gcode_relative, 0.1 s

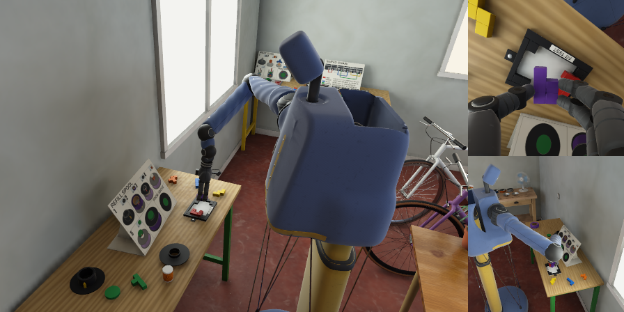R 492 -374 91, 13 11 -99, -19 98 8, 35, tips 0 -29 176, 15 28 178, -15 29 178. Base. Camera 271 1143 1230, 3 -86 -50, -100 -6 5

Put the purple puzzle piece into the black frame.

G91 G1 X-0.8 Y-8.9 Z-3.1 A-0.9 B2.0 C-5.9 S20.9
